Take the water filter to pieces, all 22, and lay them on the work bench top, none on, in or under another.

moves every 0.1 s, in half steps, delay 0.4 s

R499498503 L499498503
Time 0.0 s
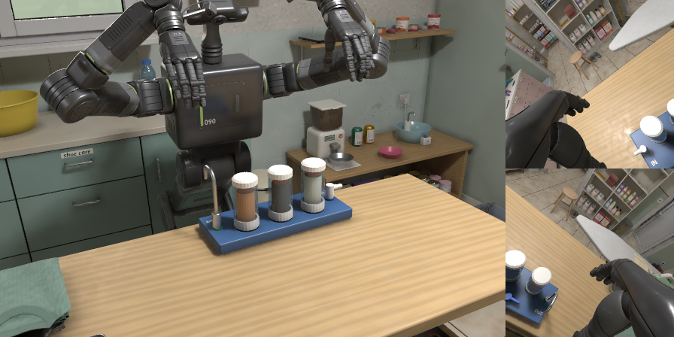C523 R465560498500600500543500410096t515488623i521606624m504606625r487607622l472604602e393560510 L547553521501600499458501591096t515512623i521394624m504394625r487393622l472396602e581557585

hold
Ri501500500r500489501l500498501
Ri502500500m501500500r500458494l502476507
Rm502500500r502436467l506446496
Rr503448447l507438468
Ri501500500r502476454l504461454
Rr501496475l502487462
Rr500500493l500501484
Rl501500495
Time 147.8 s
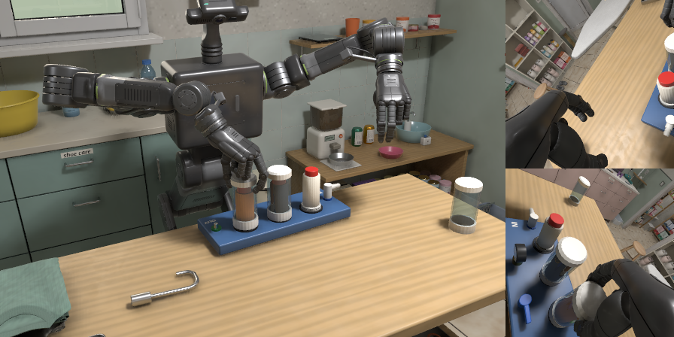C523 R491609488500600500595500468049t514514624i524578625m505577626r490543556l478542551e391555512 L573589517500600498509502600060t515490624i523416626m506416625r490460566l479461560e591548617

Rt500499500i500501500m500501500
Rt500499500
Rt500499500i500502500m499502500
Rt500499500i500502500m500502500
Rt501495500i500506500m500506500r500499501l500499501
R499498503t501490500i500511500m501510500r500499502
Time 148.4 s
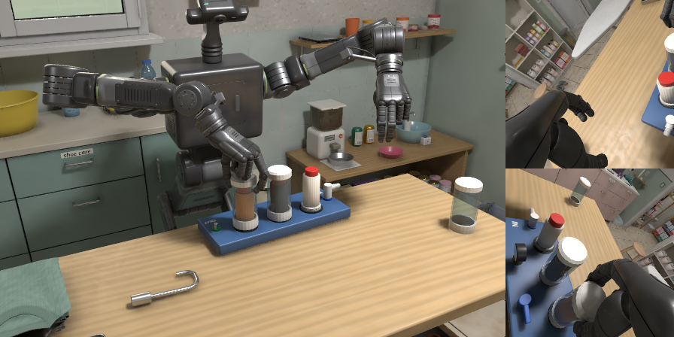C523 R491609488500600500595499469053t514511624i524580625m505579626r490543556l478542551e391555512 L573589517500600498509502600060t515490624i523416626m506416625r490460566l479461560e591548617

Rt501488500i500515500m501514500r500498506l500499504
Rt501492500i500509500m501510500r500499504l500499504
Rr500497504l501499506
Rr500499505l501499504
R498496501500502500500t500501500l501499504
R498484501500514500500l500500502
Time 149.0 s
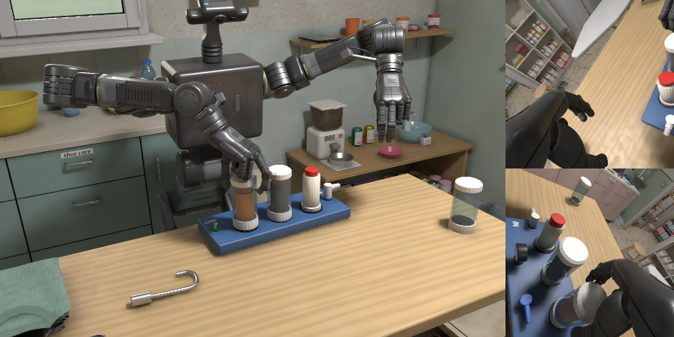C523 R491609489500600500595500469073t514502625i524591626m506589626r490542558l478541552e391555512 L573589517500600498509502600060t515490624i523416626m506416625r490460566l479461560e591548617

R496474502500528500500
R496478502500540500500r500500501
R496490502500548500500e514462513
R498498501500566500500
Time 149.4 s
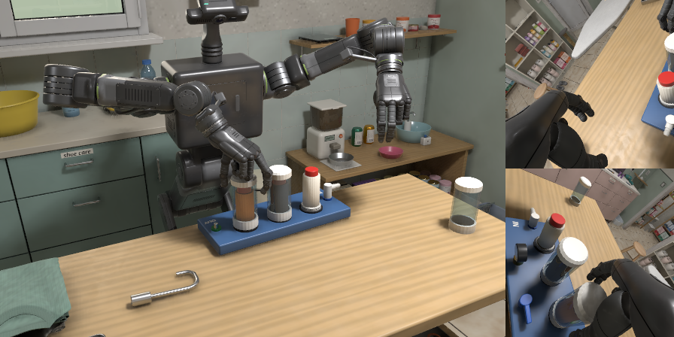C523 R491609488500600500595500468081t515499624i524595626m506595626r490540564l479539558e391555512 L573589517500600498509502600060t515490624i523416626m506416625r490460566l479461560e591548617

R498498501500586500500
R501498502500596500500
R499498503500600500500
R498498501498602501500e594456513
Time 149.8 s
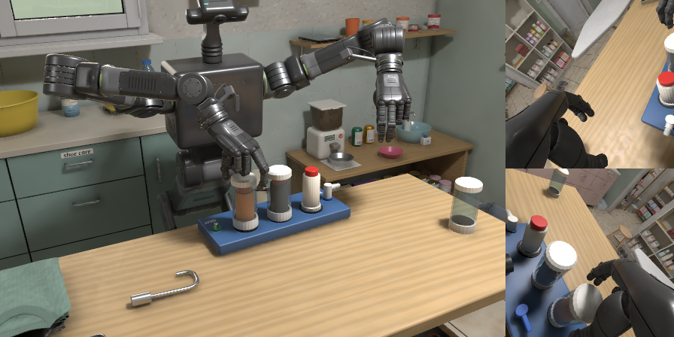C523 R491606488500600500584500446080t515499624i524595626m506595626r490540566l478539559e392550514 L573589517500600498509502600060t515490624i523416626m506416625r490460566l479461560e591548617

R497498499498602501500
R498498501498604501500
R498498501501602502500
R498500501501602502500e598498513
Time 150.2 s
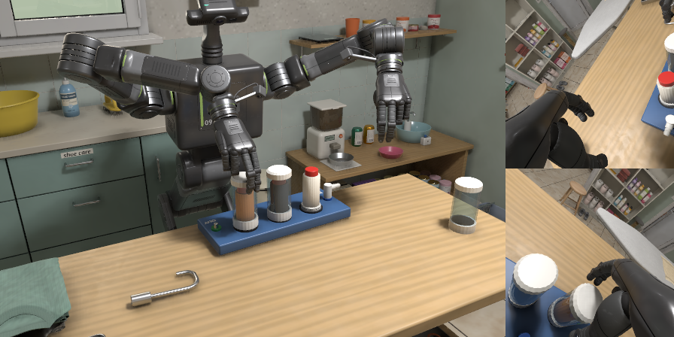C523 R491606488501600501536500407080t515499624i524595626m506595626r490540566l478539559e404540516 L573589517500600498509502600060t515490624i523416626m506416625r490460566l479461560e591548617

R498500501503602501500
R499500503500602500500
R497500504500602500500
R496500502500600500500
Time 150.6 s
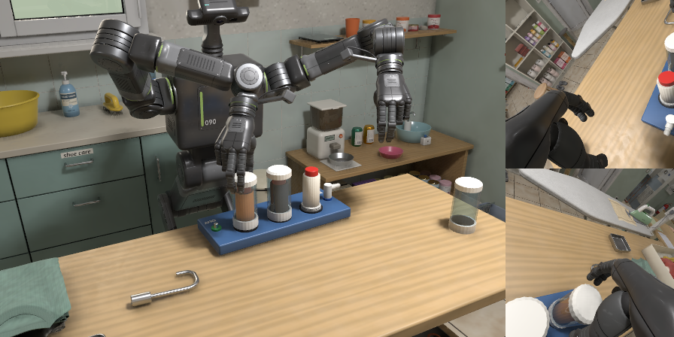C523 R491606487500600499466499406080t515499624i524595626m506595626r490540566l478539559e423535518 L573589517500600498509502600060t515490624i523416626m506416625r490460566l479461560e591548617

R496500502500598500500
R498498501500582500500
R498500501500562500500e530524502
R496508502500546500500
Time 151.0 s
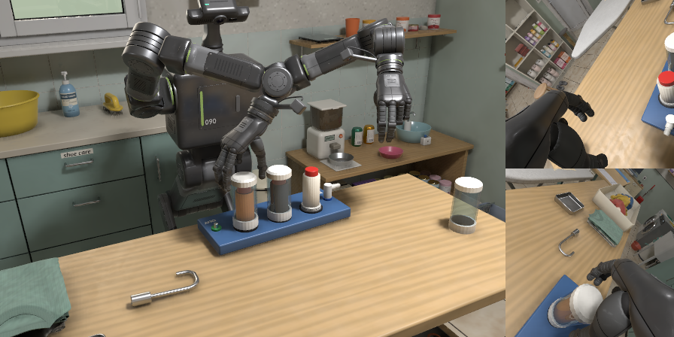C523 R491606487500600499413500451080t515499624i524595626m506595626r490540566l478539559e439539520 L573589517500600498509502600060t515490624i523416626m506416625r490460566l479461560e591548617

R497520504500536500500
R498516501500522500500
hold
hold
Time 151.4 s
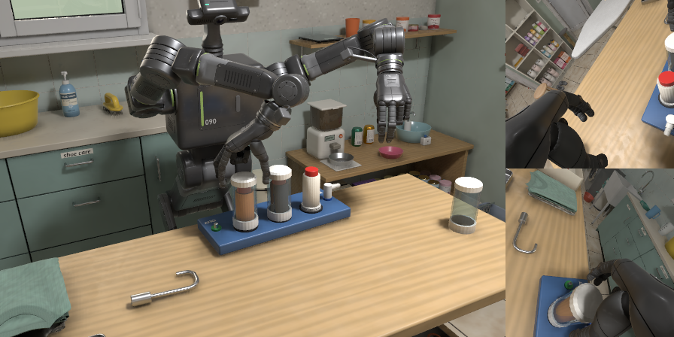C523 R490606487500600500400500507080t515499624i524595626m506595626r490540566l478539559e448545519 L573589517500600498509502600060t515490624i523416626m506416625r490460566l479461560e591548617

R496498502t500502500i500499500m500499500
Rt500505500i500496500m500496500
hold
Rt500505500i500496500m500496500
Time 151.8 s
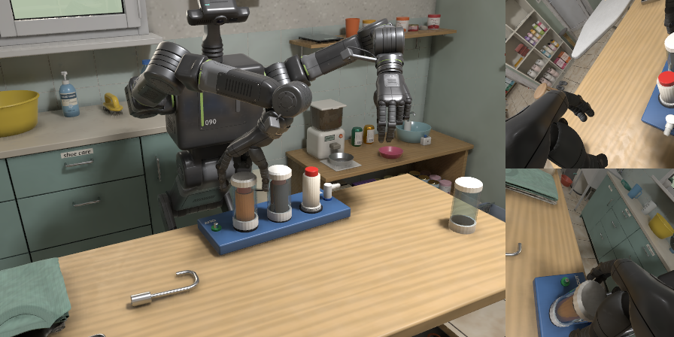C523 R490609487499600500403499525080t515499624i524595626m506595626r490540566l478539559e450548518 L573589517500600498509502600060t515490624i523416626m506416625r490460566l479461560e591548617

Rt500505500i500496500m500495500
Ri500496500m500495499
Rt500504500i500496500m500495499
Rt500504500i500496500m500495500
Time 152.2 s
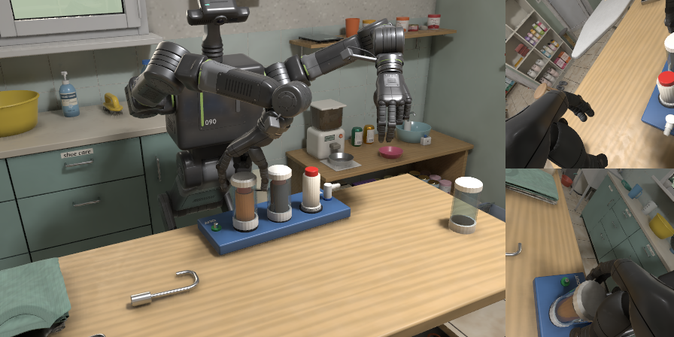C523 R490609487499600500403499524072t515504624i524591626m506591626r490540566l478539559e449548518 L573589517500600498509502600060t515490624i523416626m506416625r490460566l479461560e591548617

Rt500504500i500496500m500495500
Rt500504500i500496500m500495500
Rt500504500i500495500m500495500
Rt500504500i500495500m501500500
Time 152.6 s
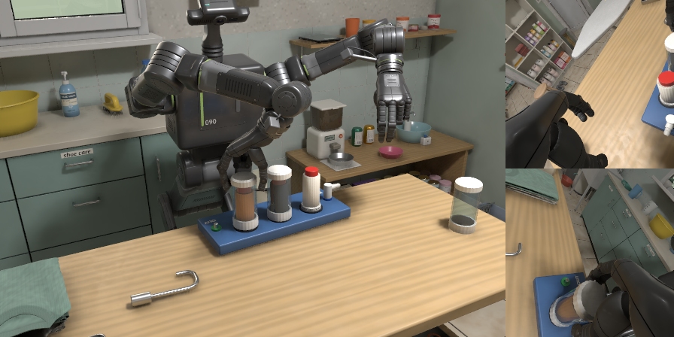C523 R490609487499600500403499524062t515508624i524586626m506585625r490540566l478539559e449548518 L573589517500600498509502600060t515490624i523416626m506416625r490460566l479461560e591548617

Rt500504500i500495500
Rt500510499m500495499r500500499
Rt501523496i499490498m499487497r500500497l501500498
Rt503534491i498483497m499481495
Rr500500497l501500497
Rt503534491i498481497m500481495r500500497
Rr500500497l500500498
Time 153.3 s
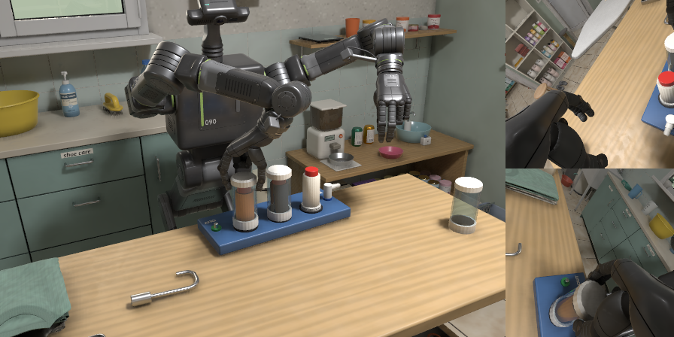C523 R490609487499600500403499524052t515514624i524581626m506581625r490540566l478539559e449548518 L573589517500600498509502600060t515490624i523416626m506416625r490460566l479461560e591548617

Rr500500497l500500498
hold
Rr500501497l500501498
R499498503500496500500
R497498504500486500500r500501498l500501498
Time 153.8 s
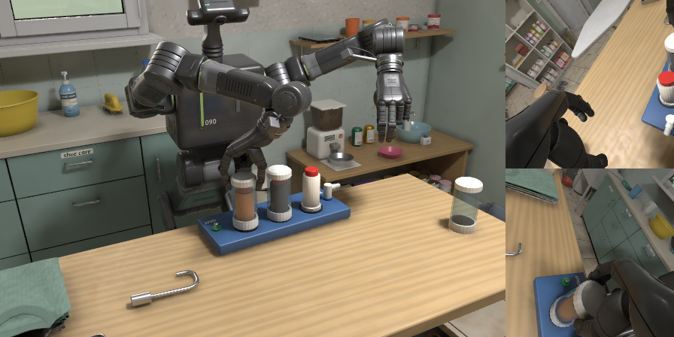C523 R490609487499600500403499524049t515516624i524580625m506580625r490540561l479540556e449548518 L573589517500600498509502600060t515490624i523416626m506416625r490460566l479461560e591548617

R497498504500472500500
R497498504502458499500r500501498l500501498e493478508
R498498501500450500500
R499498503500446500500
R499498503500446500500r499502499
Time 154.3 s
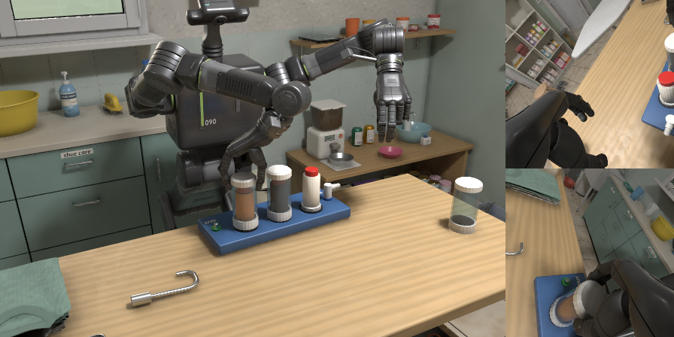C523 R490609487499600499402499520049t516515624i524580625m506580625r490541558l479541553e449548518 L573589517500600498509502600060t515490624i523416626m506416625r490460566l479461560e591548617

R498498501500444500500
R498498501500444500500
R498498501500446500500
R498498501500446500500
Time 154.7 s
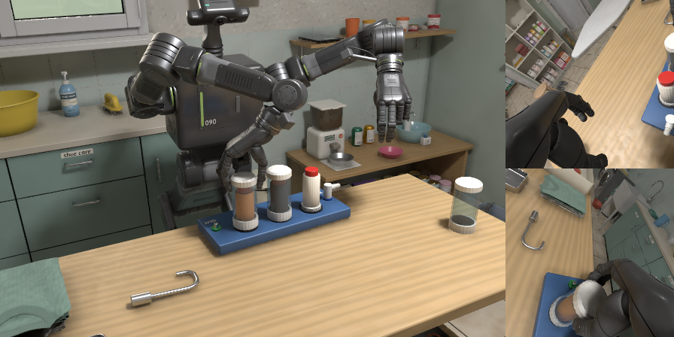C523 R490609487500600500401499488049t517516624i524580625m506580625r490541556l478542551e446543520 L573589517500600498509502600060t515490624i523416626m506416625r490460566l479461560e591548617

R497498504500444500500t500534491
R497500504500444500500
R497500504500446500500e454500486
R497500504500446500500
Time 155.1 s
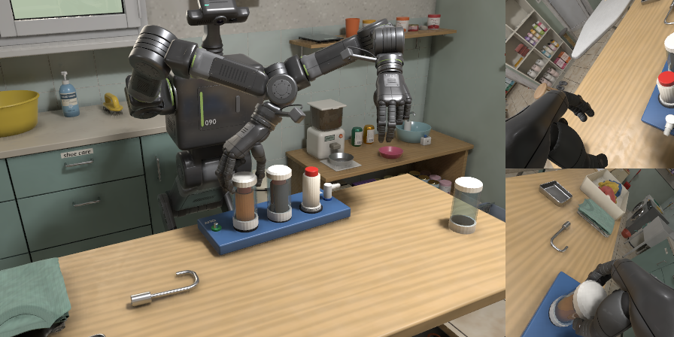C523 R491609487500600500412499452049t516516624i524580625m506580625r490543556l478542551e441539520 L573589517500600498509502600060t515490624i523416626m506416625r490460566l479461560e591548617

R497498504500446500500
R497498504500446500500
R497498504502446499500
R496498502502444499500
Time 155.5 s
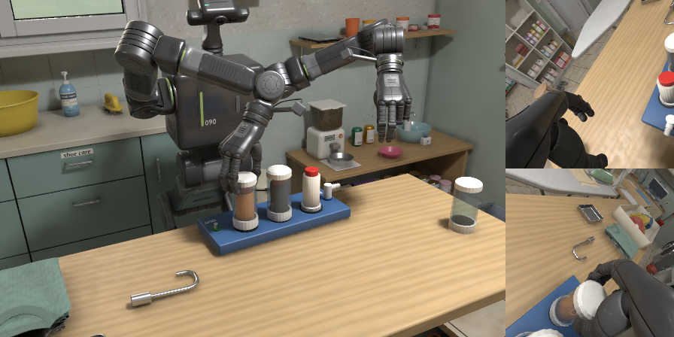C523 R491609487500600499437499422049t516516624i524580625m506580625r490543556l478542551e433537519 L573589517500600498509502600060t515490624i523416626m506416625r490460566l479461560e591548617

R496498502499444498500
R496498502499446498500
R495498503500446500500
R495498503500446500500
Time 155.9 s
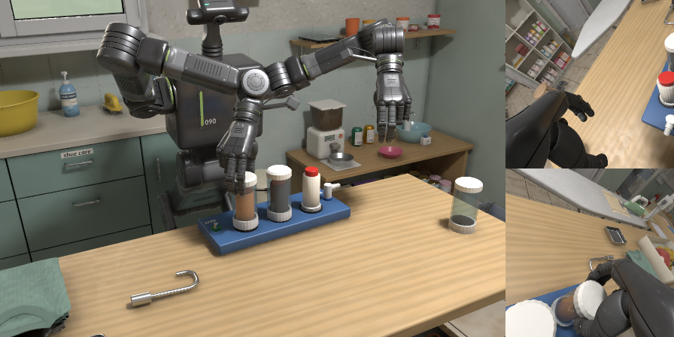C523 R491609488500600500470499405049t515516624i524580625m506580625r490543556l478542551e423537517 L573589517500600498509502600060t515490624i523416626m506416625r490460566l479461560e591548617

R495498503500446500500
R494498501502446499500
R496498500502446499500e451520497
R496498502500446500500
